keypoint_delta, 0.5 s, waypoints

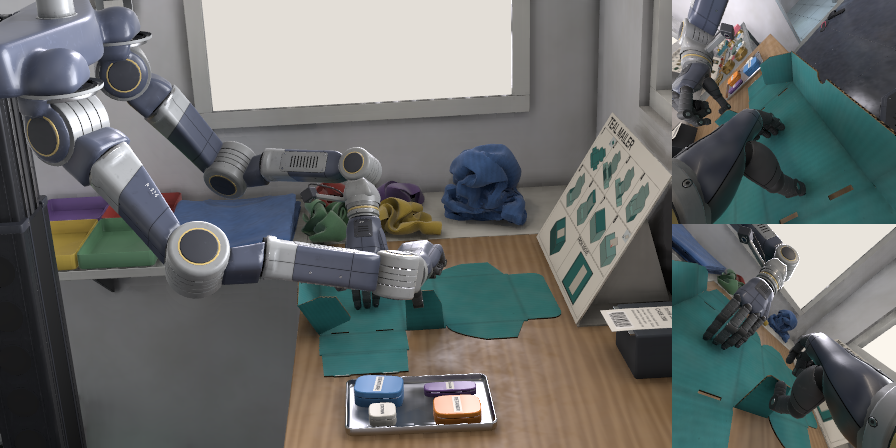R 105 737 1666, 27 82 50, 10 -54 83, 18, tips 18 25 105, 17 73 108, 6 44 74, -10 40 66, -21 39 60. L -3 794 1790, 1 100 -1, 1 1 100, 88, tips 15 5 124, 21 -97 125, 4 -97 124, -12 -99 122, -28 -98 106. Base. Camera 810, -2 34 94, 100 6 0

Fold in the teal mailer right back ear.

R494527545510500496509494504t499496502i499500500m500500500r500500500l500500500 L499514502497500497496501506t500497501m500499501r500500500l500499500 B500500500
